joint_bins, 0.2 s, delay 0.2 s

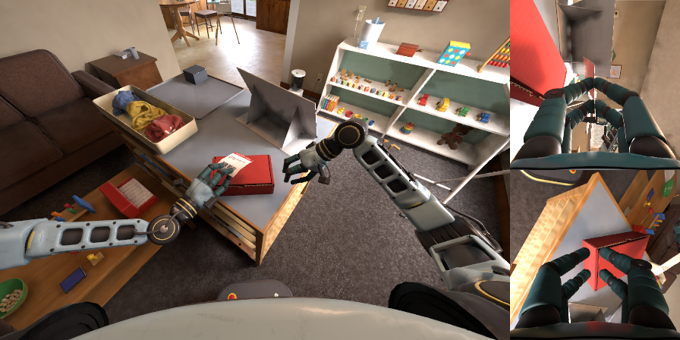R joints 30 44 -29 111 79 -88 -49, 448 -136 956, 4 54 -84, -3 84 54, 12, tips 18 -14 131, 19 14 131, -19 14 131, -19 -14 131. L joints 65 64 -112 133 -61 -46 -60, 445 71 1006, 80 -60 -3, 3 -1 100, 0, tips 18 4 130, 19 -6 130, -19 -5 130, -19 5 130. Torso joints 722. Base. Head -3 53. Camera 127 -4 1418, 60 -3 -80, -5 -100 0

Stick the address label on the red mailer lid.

139 116 123 109 128 126 122 26 128 128 128 128 128 128 128 128 128 128 128 128 130 107 132 125 155 99 114 0 128 128 128 128 128 128 128 128 128 128 128 128 126 128 128 128 128 128
